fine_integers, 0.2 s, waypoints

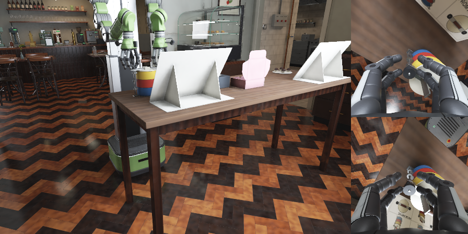R 563 -178 992, 0 0 -100, -59 81 0, 32, tips 18 -24 147, 18 24 146, -18 23 146, -18 -23 147. L 589 -1 992, 0 0 -100, 59 -81 0, 32, tips 18 24 147, 18 -24 146, -18 -24 147, -18 25 147. Base. Camera 1823 -597 1160, -82 46 -34, 49 87 -2
56335,-17761,99152,9797,-29849,75,3173,1842,-2411,14681,1842,2362,14641,-1842,2341,14630,-1842,-2342,14658,58943,-62,99180,-29837,-9740,-57,3217,1834,2446,14670,1842,-2372,14648,-1842,-2373,14675,-1842,2454,14713,0,0,0

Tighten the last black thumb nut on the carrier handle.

56897,-18215,99262,15434,-27368,58,3351,1842,-2477,14677,1842,2479,14638,-1842,2551,14603,-1842,-2541,14629,58325,397,99101,-27349,-15367,-39,3411,1834,2524,14669,1842,-2494,14650,-1842,-2586,14658,-1842,2567,14707,5,-2,0
